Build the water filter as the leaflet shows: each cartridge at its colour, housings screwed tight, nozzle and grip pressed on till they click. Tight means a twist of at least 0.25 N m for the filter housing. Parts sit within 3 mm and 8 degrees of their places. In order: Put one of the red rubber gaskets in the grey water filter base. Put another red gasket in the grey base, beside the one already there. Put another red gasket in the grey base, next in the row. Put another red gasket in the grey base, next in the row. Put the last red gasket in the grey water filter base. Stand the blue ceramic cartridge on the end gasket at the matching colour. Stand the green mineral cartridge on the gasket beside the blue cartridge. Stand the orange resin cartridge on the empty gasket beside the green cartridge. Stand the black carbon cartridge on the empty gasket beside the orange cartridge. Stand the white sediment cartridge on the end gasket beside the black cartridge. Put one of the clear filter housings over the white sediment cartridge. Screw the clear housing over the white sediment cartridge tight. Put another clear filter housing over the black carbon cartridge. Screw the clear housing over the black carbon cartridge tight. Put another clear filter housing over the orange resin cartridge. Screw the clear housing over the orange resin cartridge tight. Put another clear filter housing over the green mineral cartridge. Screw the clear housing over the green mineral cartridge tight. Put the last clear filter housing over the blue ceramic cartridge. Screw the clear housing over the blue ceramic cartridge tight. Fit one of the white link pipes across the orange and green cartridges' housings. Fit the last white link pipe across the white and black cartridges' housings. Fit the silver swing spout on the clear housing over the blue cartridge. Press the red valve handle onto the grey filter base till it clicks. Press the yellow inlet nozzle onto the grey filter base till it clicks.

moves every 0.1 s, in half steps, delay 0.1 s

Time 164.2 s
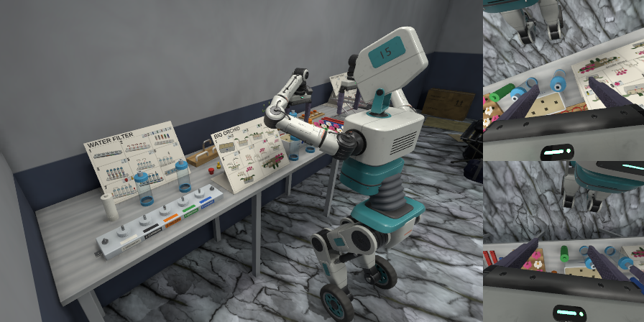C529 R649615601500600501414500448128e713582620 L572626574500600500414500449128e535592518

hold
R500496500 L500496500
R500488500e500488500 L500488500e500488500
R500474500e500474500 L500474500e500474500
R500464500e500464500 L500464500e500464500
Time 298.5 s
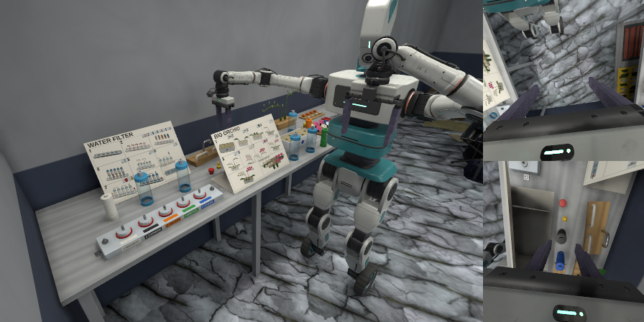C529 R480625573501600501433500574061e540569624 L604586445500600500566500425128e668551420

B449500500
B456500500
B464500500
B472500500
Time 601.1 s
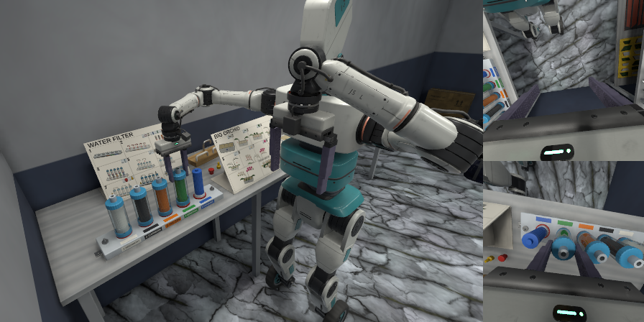C529 R434639470500600500416500446056e457574542 L533586381500600500566500425128e595551355

R498502500500598500500
R498502500500596500500
R500502500500596500500
R500502500500596500500
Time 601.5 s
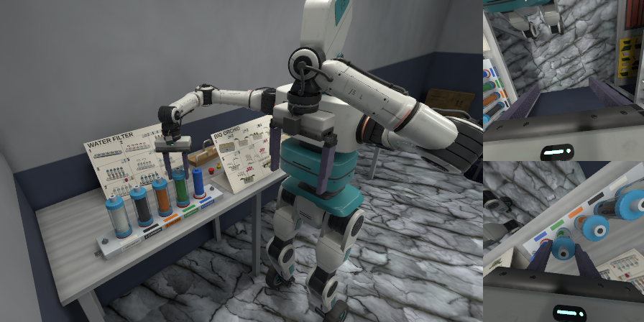C529 R434639470500600501402500518056e457573542 L532586381500600500566500425128e595551355

R498502500500596500500
R500502500500596500500e500494498
R500502500500596500500
R500502500500596500500
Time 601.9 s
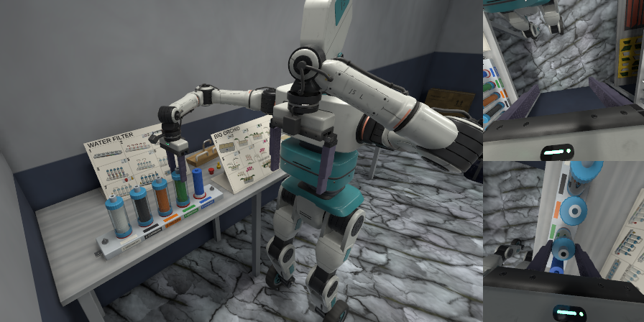C529 R433639470500600500439500579056e457572542 L532586381500600500566500425128e595551355

R500502500500596500500
R500502500500596500500
R500502500500596500500
R500502500500596500500e502494502
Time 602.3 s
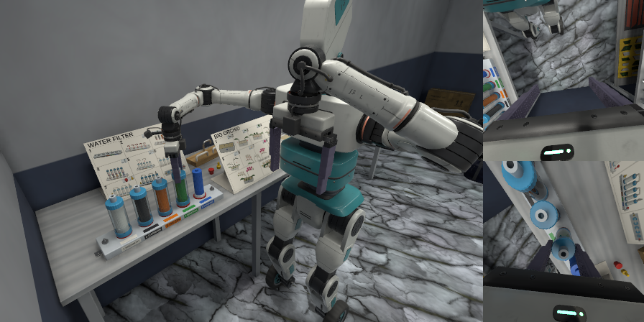C529 R433639471501600500509500600056e457573542 L532586381500600500566500425128e595551355

R498500500500596500500
R498500500500596500500
R500500500498596500500
R500500500500594500500
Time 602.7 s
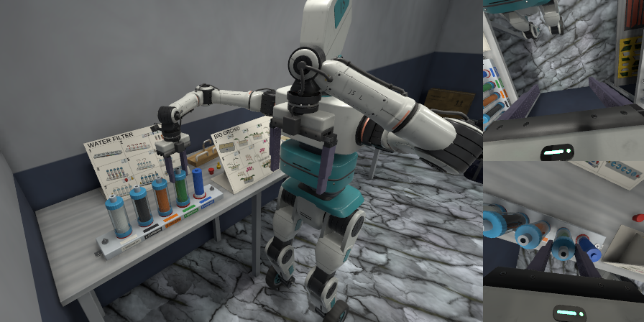C529 R433639471501600499574500568056e458572542 L532586381500600500566500425128e594552355

R498500500500590500500
R500500500500582500500
R498500500500570500500e500494500
R498500500500556500500
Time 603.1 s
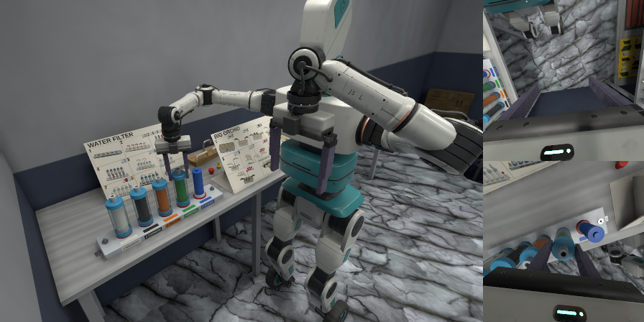C529 R434639471500600499599500512056e457572542 L532586381500600500566500425128e594552355

R498500500500532500500
R498500500500510500500
hold
hold
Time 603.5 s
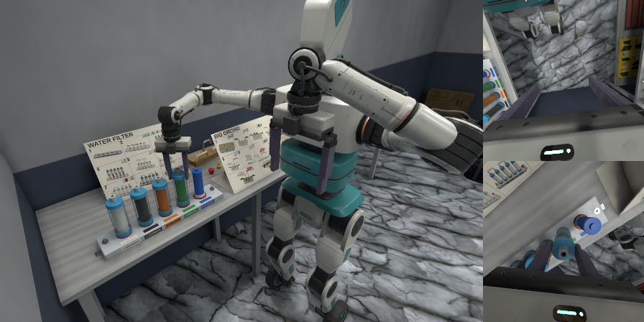C529 R434639471500600499600500497056e458572542 L533586381500600500566500425128e595551355

R498500500500500500515
hold
hold
hold
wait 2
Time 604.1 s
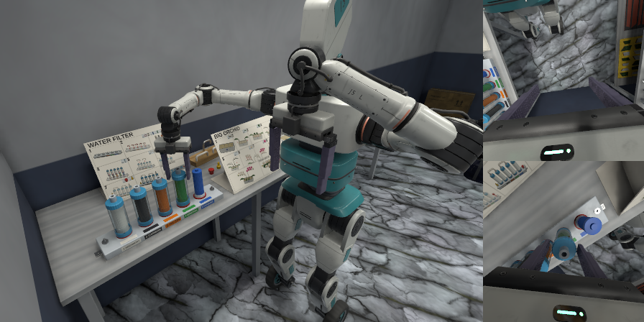C529 R433639471500600499600500497071e457572542 L532586381500600500566500425128e595551355

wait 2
R502500500500478500500
R502500500500454500500
R500500500500438500500
R500500500500428500500
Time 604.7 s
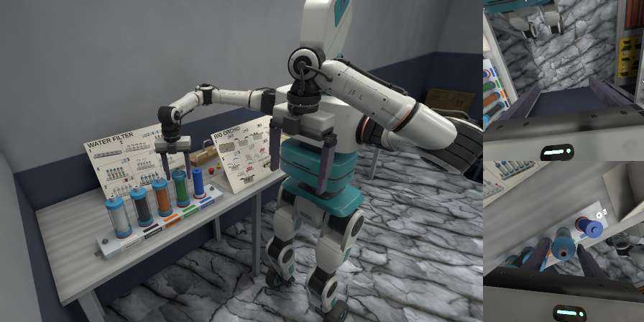C529 R434639471500600499598500520071e457572542 L532586381500600500566500425128e595551355

R500500500500418500500
R500500500500410500500
R500500500500406500500e500494498
R500500500500406500500
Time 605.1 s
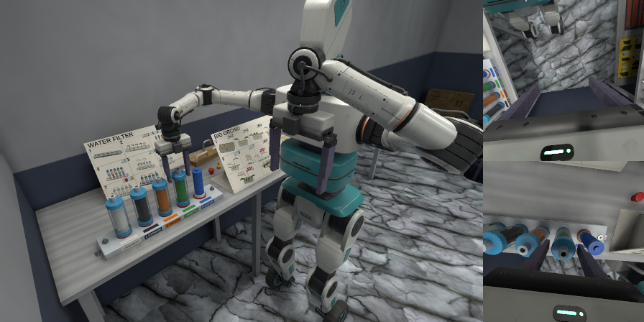C529 R433639471501600500566500576071e457572542 L532586381500600500566500425128e595551355

R498500498498406502500
R500502500498406500500
R500500500500406500500
R500500500500406500500
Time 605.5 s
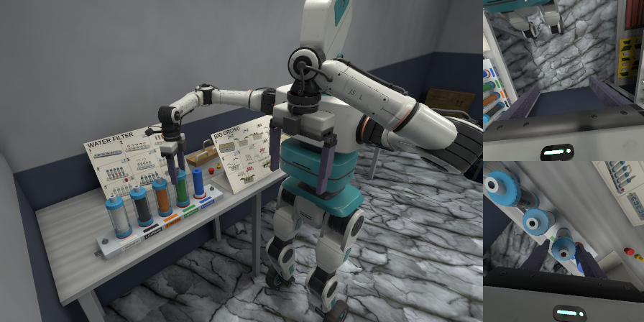C529 R433639471501600500499500600071e457573542 L532586381500600500566500425128e595551355

R500500500500406500500
R500500500500406500500e500494498
R500500500500406500500
R500500500500406500500
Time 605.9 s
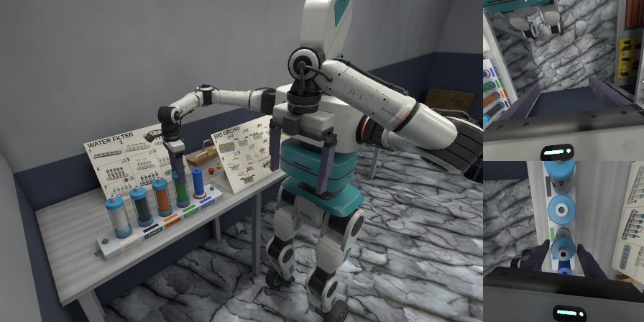C529 R433639470501600500433500574071e457572542 L532586381500600500566500425128e595551355

R500500502500406500500
R500500500500408500500
R500500500500408500500
R500500500500406500500
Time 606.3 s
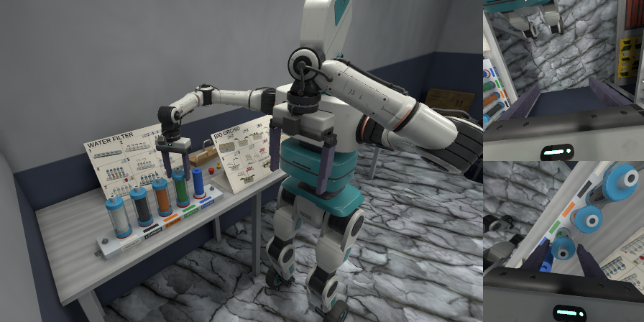C529 R434639470500600501401500511071e457573542 L532586381500600500566500425128e595551355

R500500500500406500500
R500500500500406500500e502494502
R500500500500406500500
R500498498500406500500
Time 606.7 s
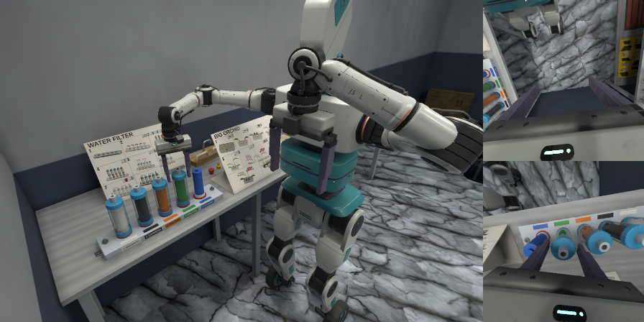C529 R434639470499600501418500442071e458573542 L532586381500600500566500425128e594552355

R500498500500406500500
R500502500500406500500
R500502500500406500500
R500500500500406500500e500496498
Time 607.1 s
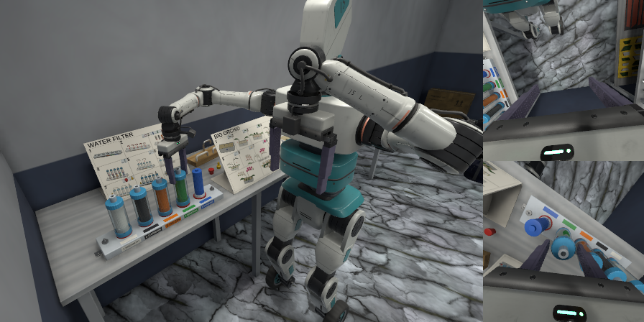C529 R434639471499600500478500403071e457574542 L532586381500600500566500425128e594552355

R500498500500406500500e500494500
R500498500500408500500e500498500
R500502500502408500500e500500500
R500502500500410500500
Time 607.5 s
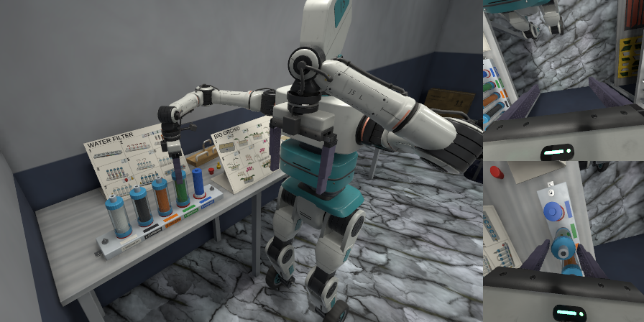C529 R434639471499600499547500412071e457573542 L532586381500600500566500425128e594552355

R500500500500418500500
R500500500500430502500
R500500500500458502500
R500500500500486500500
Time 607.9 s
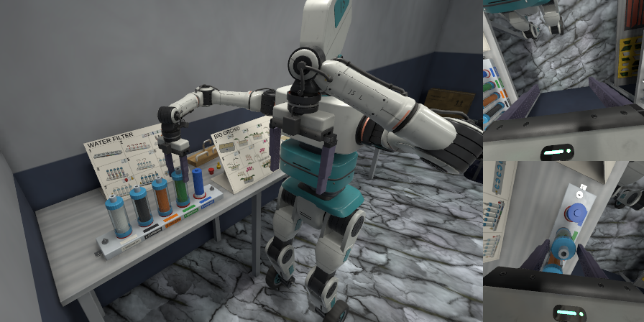C529 R434639471499600499588500452071e457574542 L532586381500600500566500425128e595552355

hold
hold
R500500500500502500497
hold
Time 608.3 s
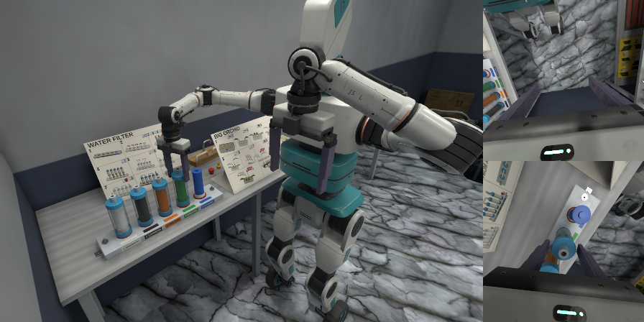C529 R434639471499600499589500454071e457574542 L532586381500600500566500425128e594552355

R500500500500500500500
hold
R500500500500500500497
hold
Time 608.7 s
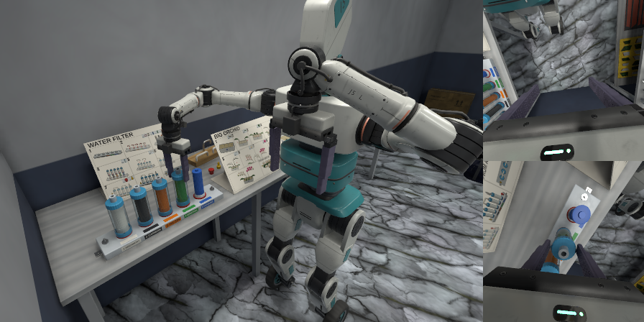C529 R434639471499600499589500454065e457574542 L532586381500600500566500425128e594552355

R500500500500500500497
hold
R500500500500500500497
hold
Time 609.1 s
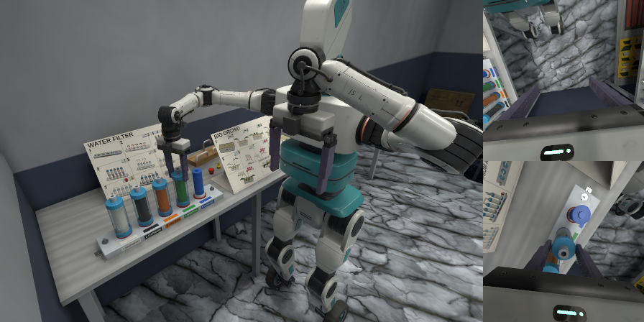C529 R434639471499600499589500454059e457574542 L532586381500600500566500425128e594552355

R500500500500500500497
hold
R500500500500500500497
hold
R500500500500500500497
R500500500500500500497
hold
R500500500500500500497
hold
R500500500500502500500
R500502500500514500500
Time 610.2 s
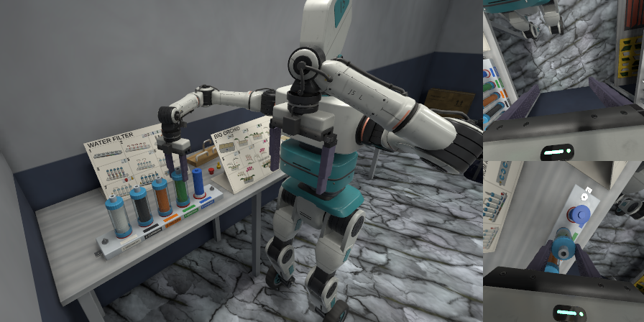C529 R434639471499600499589500454056e457574542 L532586381500600500566500425128e594552355

R500504500500524500500
R500504500500526500500
R500504500500526500500
R500504500500546500500
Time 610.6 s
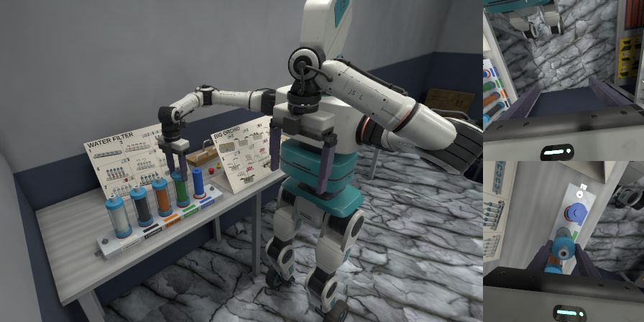C529 R434639471499600499580500440056e457574542 L532586381500600500566500425128e594552355

R500504502500570500500
R500504502500586500500e500494500
R500502500500592500500
R500502500500596500500
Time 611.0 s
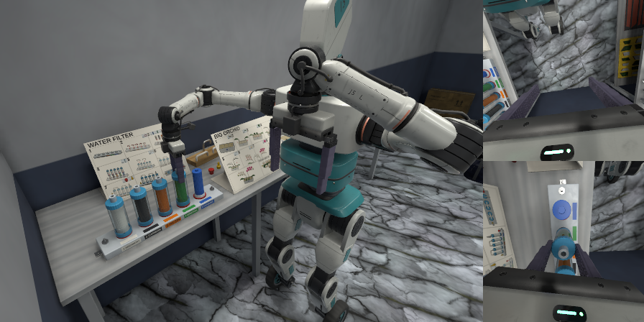C529 R434639471499600500536500407056e457573542 L532586381500600500566500425128e595551355

R500502500500596500500
R500502500500596498500
R500502500500596498500
R500502500500596500500e500494500 Le500500502
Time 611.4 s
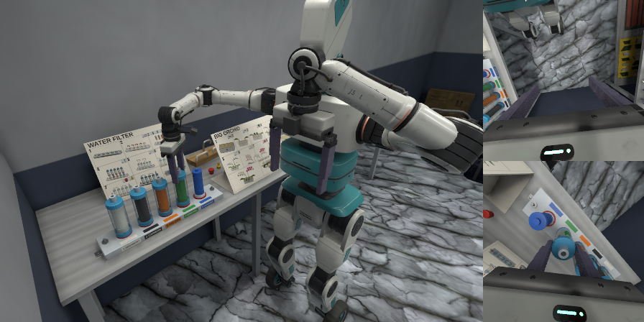C529 R434639471500600500464500407057e457574542 L532586381500600500566500425128e595551355

R500502500500596500500
R500502498500596500500
R500502498500596500500
R500502498500594500500
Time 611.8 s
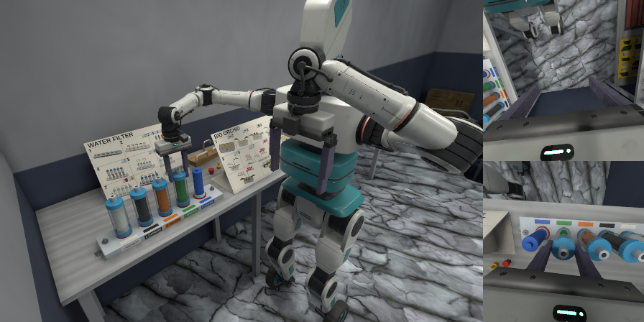C529 R434639470500600501411500455056e457573542 L532586381500600500566500425128e595551355

R500502498500594500500
R500502498500596500500
R500500498500596500500e500494498
R500500498500596500500e500492500
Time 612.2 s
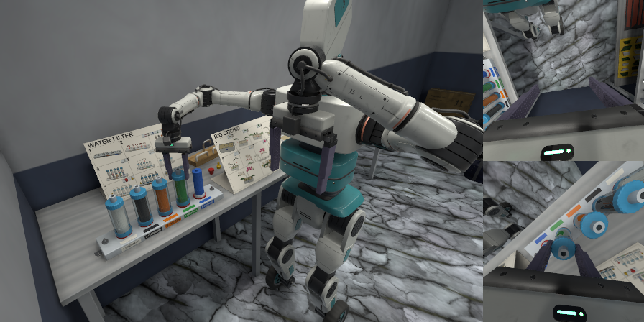C529 R434639470500600501404500527056e457573542 L532586381500600500566500425128e595551355

R498500498500596500500e500496500
R498500498500596500500
R498500498500596500500
R498500498500596502500
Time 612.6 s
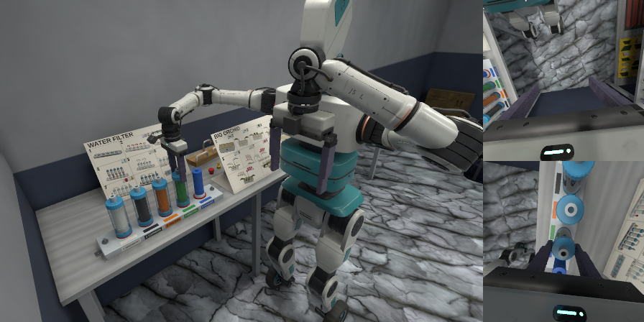C529 R433640471501600501447500585056e457573542 L533586381500600500566500425128e595551355

R498500498500596502500
R498500500500596500500
R498500500500596500500e500494498
R498500500500596500500
